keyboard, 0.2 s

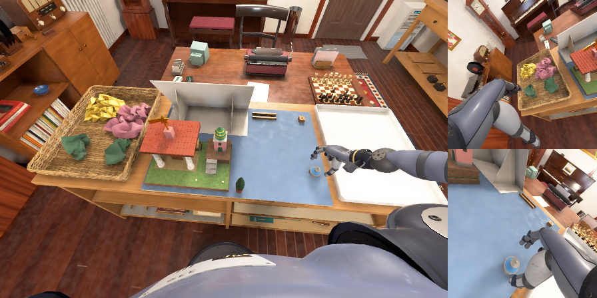R 393 635 348, -14 99 -3, -34 -2 94, 66, tips 15 7 124, 24 87 126, 6 87 125, -10 40 66, -21 39 60. L -523 248 178, 0 100 0, 20 0 -98, 96, tips 15 12 123, 21 -106 124, 4 -106 125, -13 -107 122, -28 -104 102. Base. Head -11 56. Camera 713, 0 83 56, 100 0 0

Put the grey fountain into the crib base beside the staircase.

R> d1 f4 s1 q1
